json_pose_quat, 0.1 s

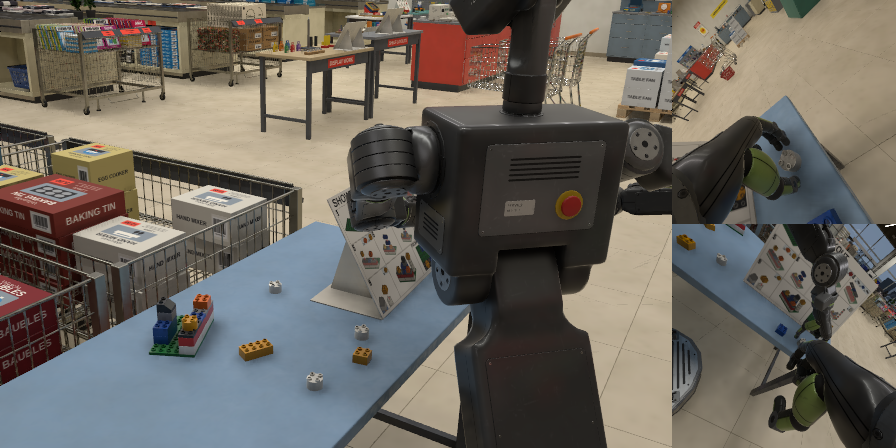R 311 -277 101, 0 0 -100, 71 71 0, 26, tips 16 18 106, 16 76 108, 6 43 74, -10 40 67, -21 39 60. L 512 -176 23, 0 0 -100, -68 74 0, 47, tips 15 -16 125, 24 -78 125, 7 -78 125, -10 -40 66, -22 -39 59. Base. Camera -951 547 748, 91 -23 -35, -24 -97 2
{"right": {"position": [0.311, -0.277, 0.101], "rotation": [0.002, -0.383, -0.924, 0.000], "gripper": 0.026, "thumb": [0.016, 0.018, 0.106], "index": [0.016, 0.076, 0.108], "middle": [0.006, 0.043, 0.074], "ring": [-0.010, 0.040, 0.067], "little": [-0.021, 0.039, 0.060]}, "left": {"position": [0.512, -0.176, 0.023], "rotation": [0.000, -0.364, 0.931, 0.000], "gripper": 0.047, "thumb": [0.015, -0.016, 0.125], "index": [0.024, -0.078, 0.125], "middle": [0.007, -0.078, 0.125], "ring": [-0.010, -0.040, 0.066], "little": [-0.022, -0.039, 0.059]}, "base": [0.000, 0.000, 0.000]}

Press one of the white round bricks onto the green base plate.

{"right": {"gripper": 0.027, "thumb": [0.017, 0.018, 0.106], "ring": [-0.010, 0.040, 0.066], "little": [-0.022, 0.039, 0.059]}, "left": {"position": [0.512, -0.175, 0.023], "gripper": 0.046, "thumb": [0.015, -0.017, 0.125], "index": [0.024, -0.077, 0.125], "middle": [0.007, -0.076, 0.125], "ring": [-0.010, -0.041, 0.065], "little": [-0.021, -0.039, 0.059]}}
